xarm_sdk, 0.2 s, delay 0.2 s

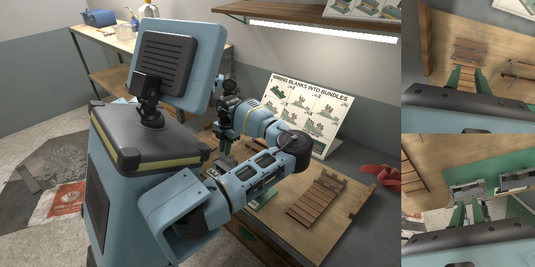R 377 26 141, -13 -1 -99, 12 -99 0, 19. L 584 242 102, -1 -1 -100, 11 -99 1, 32. Base. Camera -70 -578 800, 39 70 -60, 83 -55 -10
right.set_servo_cartesian([377.2, 26.0, 141.1, -179.9, 7.3, 6.7])
right.set_gripper_position(147)
left.set_servo_cartesian([584.2, 242.3, 102.0, 179.7, 0.7, 6.4])
left.set_gripper_position(248)
base.move(0.0, 0.0, 0.0)

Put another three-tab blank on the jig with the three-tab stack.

right.set_servo_cartesian([379.8, 25.9, 122.9, -179.7, 7.2, 6.7])
right.set_gripper_position(0)
left.set_servo_cartesian([584.6, 243.4, 84.8, 179.8, 0.5, 6.4])
